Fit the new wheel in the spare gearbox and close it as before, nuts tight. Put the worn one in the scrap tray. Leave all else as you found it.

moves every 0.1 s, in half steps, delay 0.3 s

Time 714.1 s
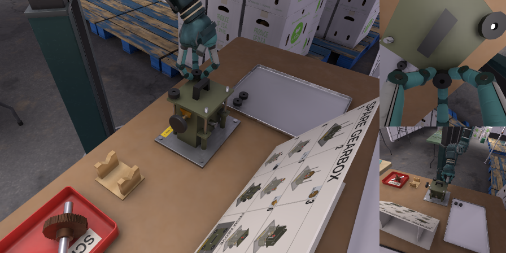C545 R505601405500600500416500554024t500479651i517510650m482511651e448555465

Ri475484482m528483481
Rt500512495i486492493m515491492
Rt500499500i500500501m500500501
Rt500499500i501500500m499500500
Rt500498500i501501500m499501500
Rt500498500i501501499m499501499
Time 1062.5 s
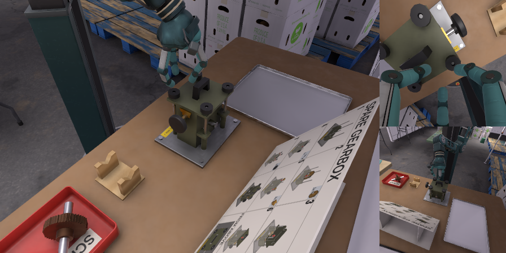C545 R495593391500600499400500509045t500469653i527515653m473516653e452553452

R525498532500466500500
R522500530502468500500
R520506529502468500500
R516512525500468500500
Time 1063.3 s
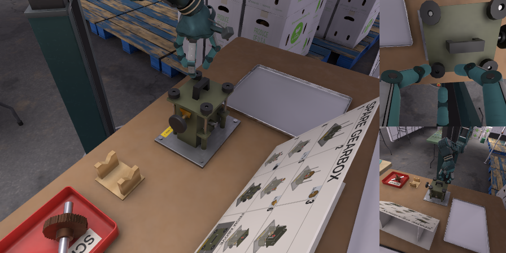C545 R504595404500600499409500459046t500469653i527516653m473516653e455553452

R502522500500486500500
R500520502500490500500
R500510502
R500502500500498500500
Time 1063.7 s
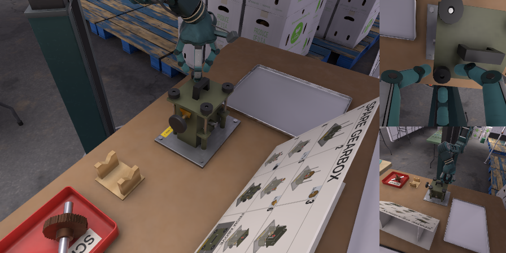C545 R505600405500600500416500445046t500469653i527516653m473516653e456553451

R500500500
hold
hold
Rt500503500i498499500m502499500
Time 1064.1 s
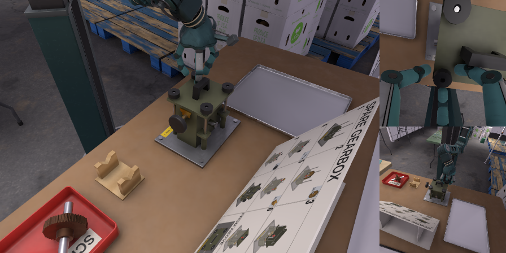C545 R505602406500600500418500443046t500469653i527516653m473516653e456553451

Rt500508500i493496500m507496500
Rt500512500i489494500m511494500
Rt500503499i495497499m505497499
Rt500512495i485492493m515491493
Rt500520490i477486485m523487485
R500500500500504500500t500526486i470482479m530483479
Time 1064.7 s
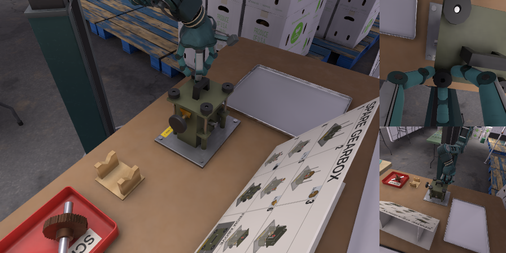C545 R505601406500600500418500443029t500477653i520511653m481511653e456553451

R500498500500532500500
R498498498500564500500t500524487
R498498500500578500500
R498498500498580500500i472484481
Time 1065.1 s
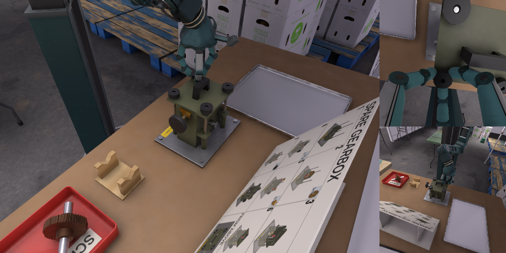C545 R505602405500600500412500452024t500480651i517510651m482510651e455553452

R498498500498580500500
R498498502498582498500
R498498502498582498500
R500498502500578500500
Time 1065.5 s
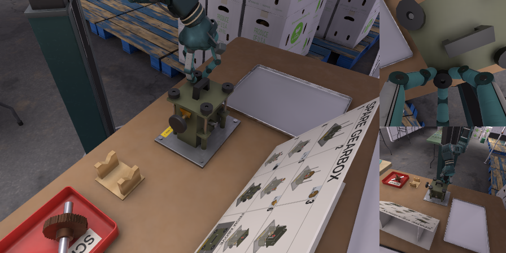C545 R505602405499600501400499510024t500480651i517510651m482510651e450555460

R500498502500550500500
hold
hold
hold
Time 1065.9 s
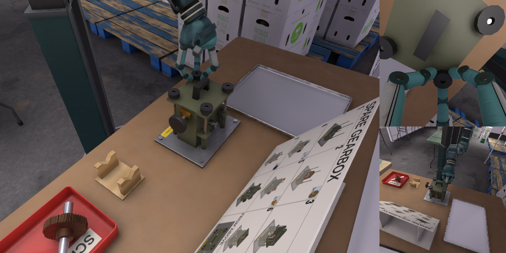C545 R505602405500600500419500559024t500480651i517510651m482510651e448555465

Rt500513494i483490491m517490491
Rt500501499i498499499m502499499
Rt500499500i501500500m499500500
Rt500499500i501501500m499501500
Rt500499500i501501500m499501500
Rt500498500m498501500
R500500500t500493500i506504500m494503500
Rt500492500i508505500
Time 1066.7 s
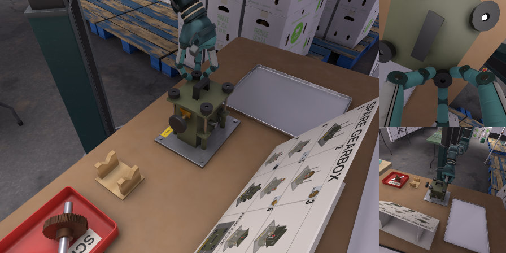C545 R505602405500600500419500559030t500477652i520512652m480512652e448555465

Rt500494501m495503501
Ri503502501
R500500500500496500500
R500500500500482500500
R500502500500458500500
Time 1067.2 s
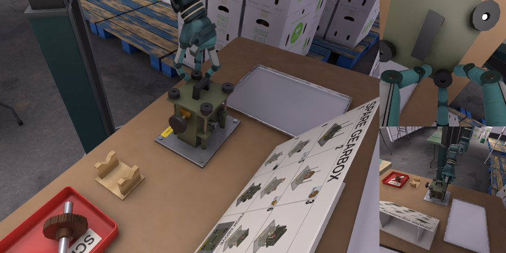C545 R505602405500600500419500559045t500469652i527516652m474515652e448555465

R500502500500430500500
R500502500500410500500
R500502498500402500500
R500502500500404500500
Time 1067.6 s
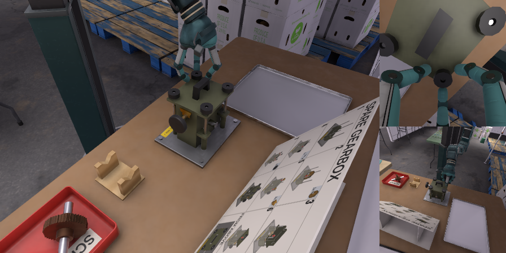C545 R505602406500600500408500539045t500469653i527516653m474515653e449555463

R502500500502404500500
R502500500502420500500
R500500500502460500500
R500500500
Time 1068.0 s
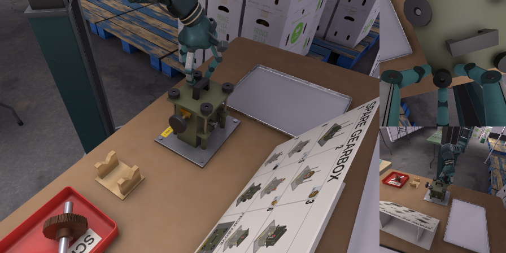C545 R505602406500600499405500468045t500469653i527516652m474515653e454554454

hold
R500500500500500500500
hold
hold
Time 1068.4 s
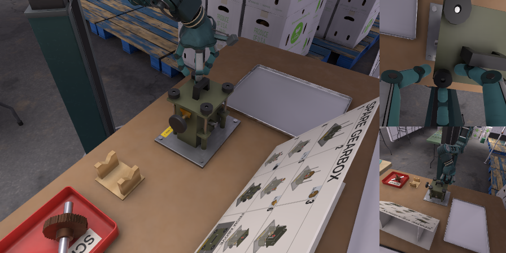C545 R505602406500600500418500443045t500469653i527516653m474515653e456553451

Rt500505500i496497500m504498500
Rt500510500i491495500m509495500
Rt500508499i493496499m506497499
Rt500509497i487493495m512493495
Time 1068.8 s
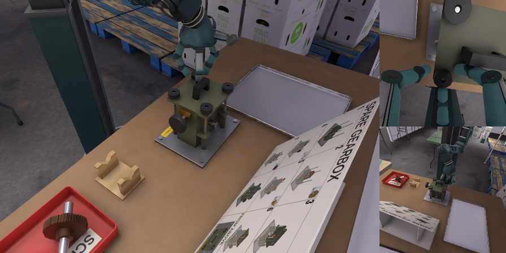C545 R505602406500600500418500443045t500469653i527516653m474515653e456553451

Rt500518492i477487487m523487487
Rt500525486i468482478m532482478
R500500500500508500500t500524487m530483479
R500500500500530500500i471483480m529483480
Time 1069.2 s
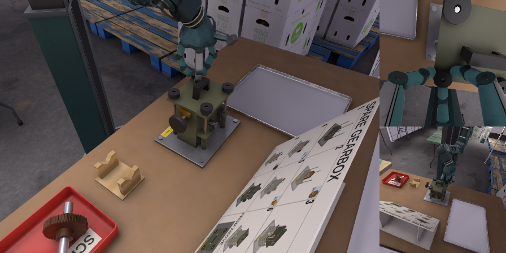C545 R505602406500600500418500443027t500479651i519511652m481511651e456553451

R502498500500548500500
R502498500500554500500
R502498500500554500500
R502498500498554500500
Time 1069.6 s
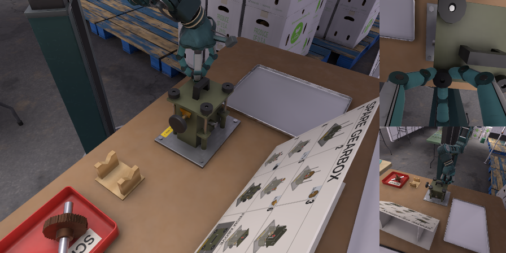C545 R505602405500600500410500457024t500480651i517510651m483510651e454554454

R502500500498552500500
R502500500500552500500
R502498500500554500500
R502500500498554500500
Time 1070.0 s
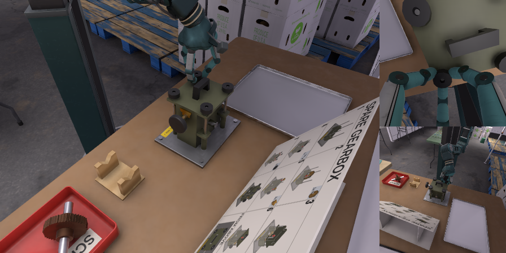C545 R505602406500600500400500496024t500480651i518510651m483510651e451554460

R502500500498554500500
R502500500500554500500
R502498500500544500500
R502498500500524500500
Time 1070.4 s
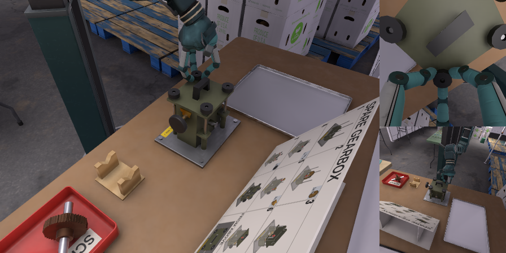C545 R505602406500600500407500537024t500480651i518510651m483510651e448555464

hold
hold
hold
hold
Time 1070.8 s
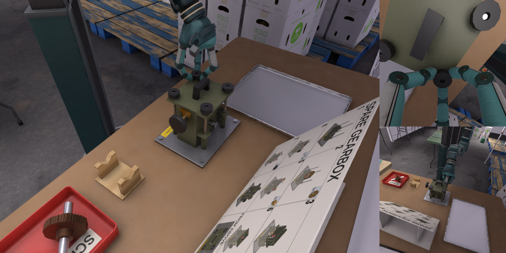C545 R505602406500600500420500560024t500480651i518510651m483510651e447555465

hold
hold
hold
hold
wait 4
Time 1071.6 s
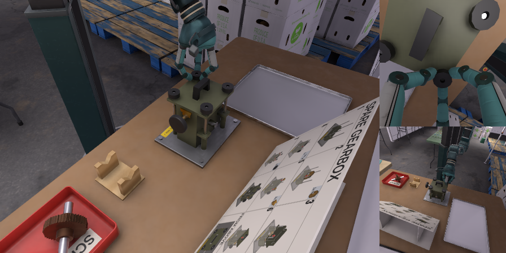C545 R505602406500600500420500560024t500480651i518510651m483510651e447555465

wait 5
Rt500524487i472482481m528482481
Ri472482481m528482481
Ri472482480m528482480
Ri472482480m528482480
Ri472482480m528482480
Ri472482480m528482480
Ri472482480m528482480
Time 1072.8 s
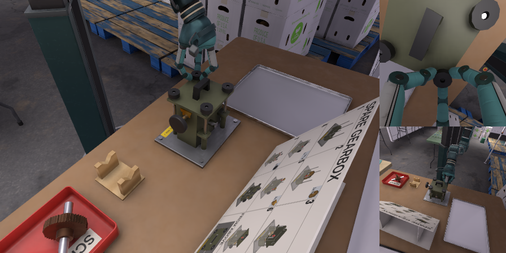C545 R505602406500600500420500560024t500480651i518510651m483510651e447555465

Rt500523487i473483481m527483481
Rt500511495i486491493m514491493
Rt500499500i499500500m501500500
Ri501500500m499500500
Rt500499500i501501500m499501500
Rt500498499i501501499m499501499
Rt500497499i502501499m498501499
Rt500492501i506504500m493504500
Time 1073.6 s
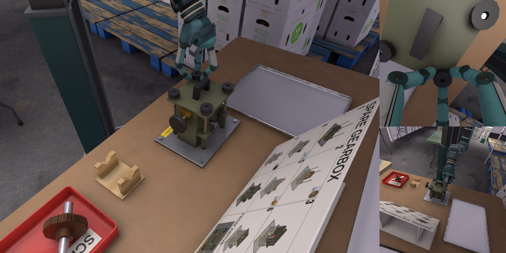C545 R505602406501600500420500560028t500478651i520511652m481511652e448555465

Ri508504501m493504501
Rt500494501i506503501
Ri502501501
R498502500500492500500
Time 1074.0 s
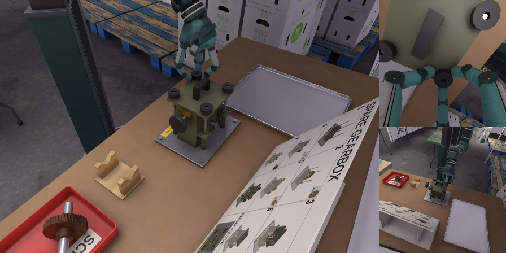C545 R505602406500600500420500559038t500473651i524514652m477513651e448555465

R498502500500478500500
R500502500500454500500
R500502500500424500500t500500501
R500502500500408500500
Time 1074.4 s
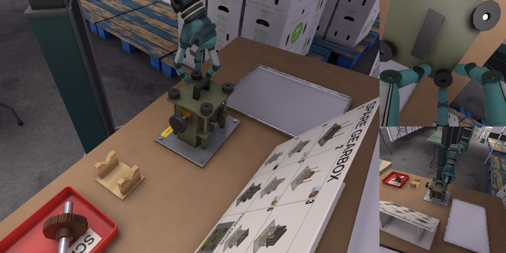C545 R505602406500600500417500555046t500469652i527516652m473516652e448555465

R502500498500402500500
R502502498502402500500
R502502500502402500500
R502500500502428500500
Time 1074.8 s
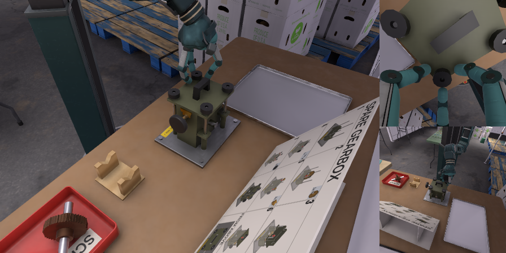C545 R505602406500600499400500501046t500469653i527516653m473516652e451554459

R502500500502468500500
hold
hold
Rt500504500i497498500m502499500
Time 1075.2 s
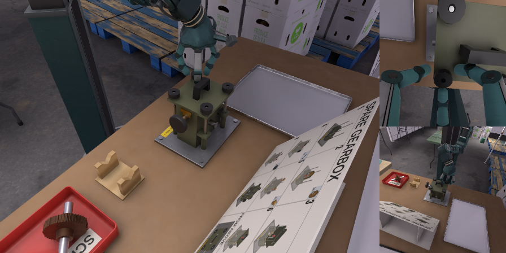C545 R505602405500600500417500444046t500468653i527516653m473516652e456553451

Rt500510500i492495500m507496500
Rt500512500i489494500m510494500
Rt500506500i495497500m509495500
R498502500t500505500i495497500m504498500
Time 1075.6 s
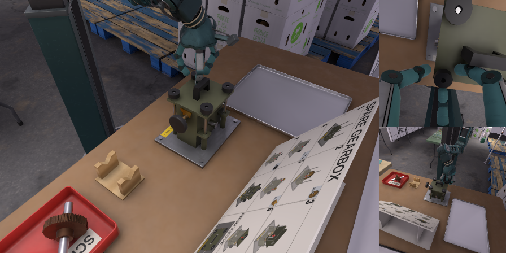C545 R505602406500600500418500443043t500471653i526515653m474515652e456553451

Rt500503499i498499499
Rt500512495i486492494m512493494
Rt500519491i478487487m521488488
R502500498500504500500t500503499i497498499m503498499
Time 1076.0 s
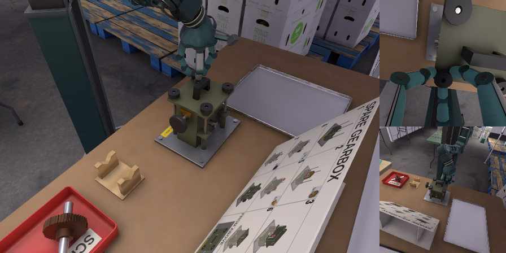C545 R505601406500600500418500443026t500479653i519511653m481511653e456553451

R502500498498518500500t500509496i488493494m510494495
R502502494498532500500t500515492i478487487m518490489
R502502494500536500500t500514493i480488488m517490490
R500500496500536500500t500512494i482490490m514492492
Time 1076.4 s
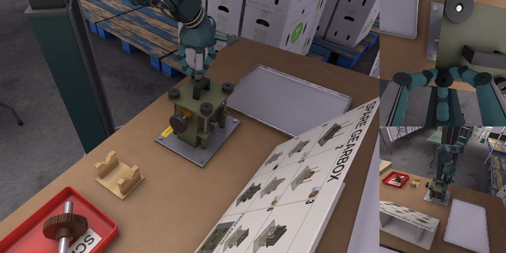C545 R505602406500600500416500445019t500484652i517510652m486508651e455553452

R500500494500538500500t500511495i483490491m512493493
R500500494500534500500t500510495i484491492m511493494
R500500494498520500500
R500500494498508500500t500509496i485491493m511494495
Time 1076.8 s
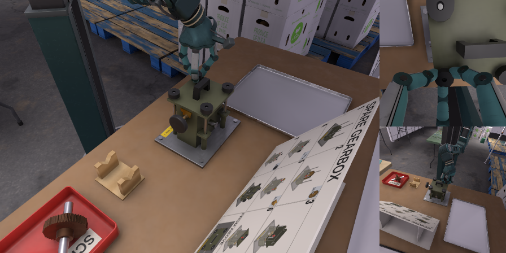C545 R505602406500600500405500469017t500485651i517510652m487508650e453554456

hold
Ri486492493m510494495
R500500494500504500500t500508496i487493493m509495495
R500500494500514500500t500507497i488493494m508495496
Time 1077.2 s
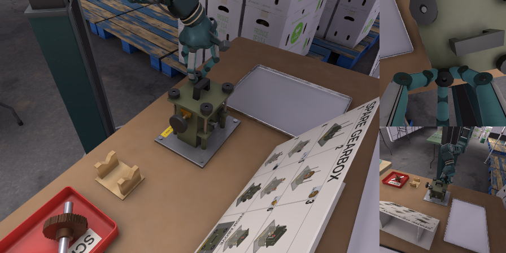C545 R505602406500600500402500482018t500484651i517510652m486508651e452554457

R500502496498522500500t500506498i489494495m507496497
R500502496498526500500m506496497
R500502496500526500500
R498502494500516500500t500505497i489494495
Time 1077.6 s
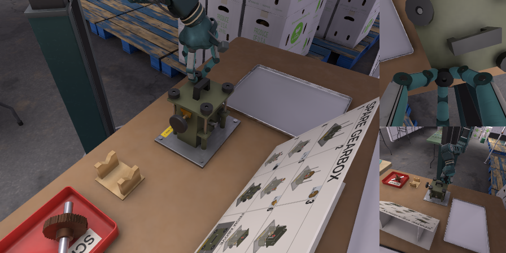C545 R505602406500600500400500490018t500484652i517510652m486508651e451554458

R498502494t500505498i490494496m505497498
Rt500504498i492496497m504498499
Rt500506498i491495496m506497498
Ri490494496m507496497
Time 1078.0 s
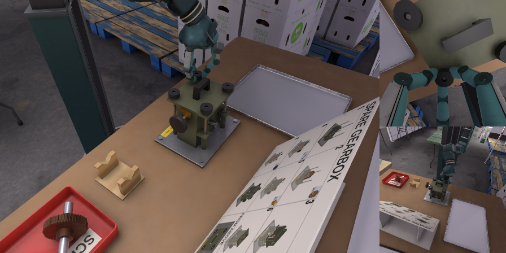C545 R505602406500600500400500502019t500484652i518510652m486508651e451555460

R498502496500504500500t500504498i491495496m505497497
R498502496500516500500t500503498i494496497m503498498
R498502496498524500500t500502499i495497498m502499499
R498502496498528500500t500504499i493496498m503498499
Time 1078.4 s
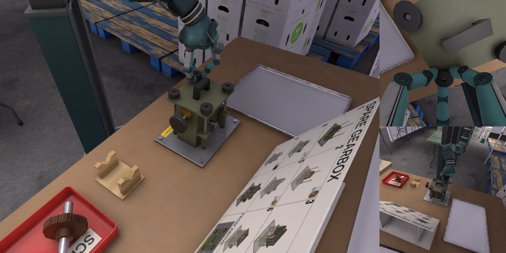C545 R505602406500600500400500503019t500484652i517510652m485508651e451555460

R498500494498524500500t500506497i488493495m508496496
R498502494500514500500t500510496i484491493m511493495
Rt500508496i488493494m509495495
Rt500506497i489494495m508496497
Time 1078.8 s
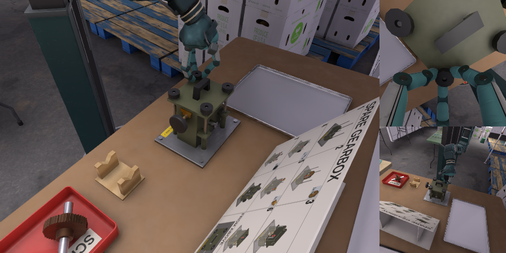C545 R505602406500600500402500521019t500483652i517510653m485509651e449555462

Rt500505498i491495496m506497497
R498500496500502500500i491495496m505497498
R498502496500514500500m506496497
R498502496500524500500
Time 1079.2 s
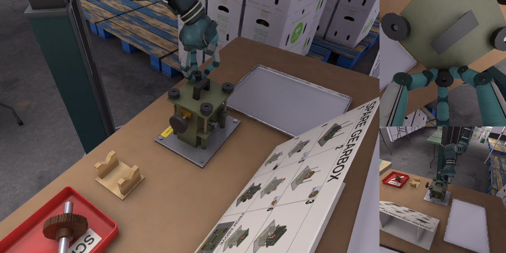C545 R505602406500600500403500523018t500484651i517510653m486508651e449555462

R496502496500526502500t500504498m506497497
R496502496500524500500i491495496m505497498
R498502498500516500500i493496497
Rt500505498i491495496
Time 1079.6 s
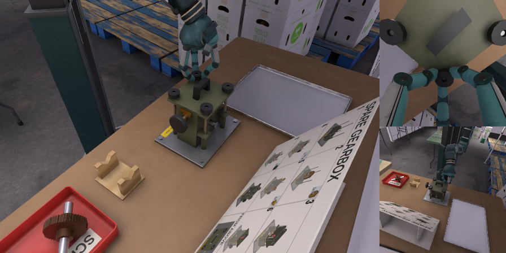C545 R505602406500600500407500537019t500483652i517510652m486508651e449555463

R498502498t500507497i490494495m508496496
Rt500506497
R498502498498502502500
R496502498498512502500
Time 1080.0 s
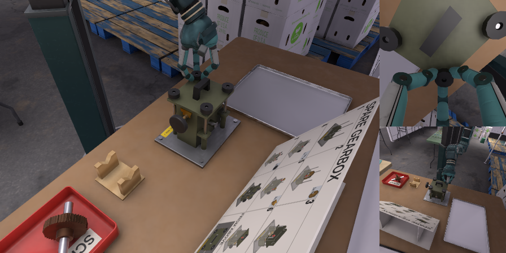C545 R505602406501600500410501543019t500483652i517510652m485509651e448555464

R496502496500522500500t500507497i486492494m509495496
R496502496500526500500t500510496i484491492m512493494
R496502498498524502500t500511495i482490491m513492493
R498502498498514502500i484491492
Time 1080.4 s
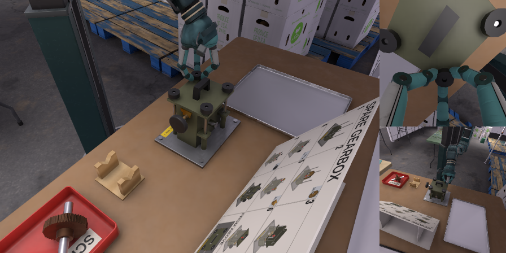C545 R506602406501600500413501550019t500484651i518510652m486508651e448555464

Rt500510496i485491493m511493494
Rt500509496i486492494m510494495
Rt500507497i487492494m509495496
Rt500504498i490494496m506497498
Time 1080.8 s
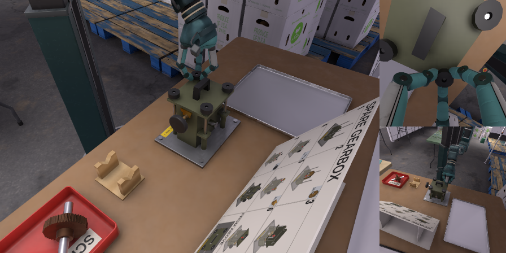C545 R506602406501600500419501559018t500484651i518510652m486508651e448555465

Rt500500499i496498499m501499500
Rt500497500i501500499m498501500
Rt500495500i502501499m497502500
Rt500495501i503502500m496502500
